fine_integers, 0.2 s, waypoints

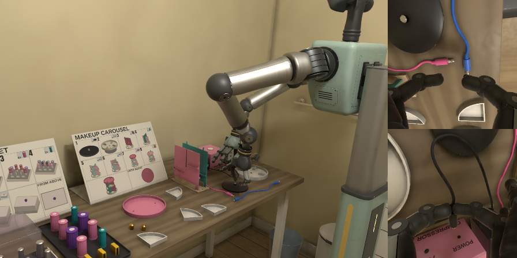R 515 151 850, -1 33 -95, 2 95 33, 1, tips 0 -10 129, 23 78 145, 0 8 131, -23 78 145. L 314 292 853, 15 0 -99, -97 19 -14, 23, tips 0 21 129, 23 -103 129, 0 -19 130, -23 -103 129. Base. Camera -628 1398 1492, 72 -64 -27, -65 -76 6
51540,15123,84961,-313,-30829,-5172,55,0,-1029,12889,2303,7849,14512,0,796,13077,-2303,7849,14512,31378,29197,85342,-19272,23344,-1438,2263,0,2129,12879,2303,-10267,12915,0,-1904,13027,-2303,-10259,12922,0,0,0

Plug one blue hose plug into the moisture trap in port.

53475,15723,84043,513,-30727,-5319,0,0,-88,12285,2303,7842,14518,0,-805,11969,-2303,7841,14518,29593,29584,84551,-20975,21503,-1418,2236,0,2199,12903,2303,-10220,12873,0,-1879,13014,-2303,-10303,12914,0,-5,0
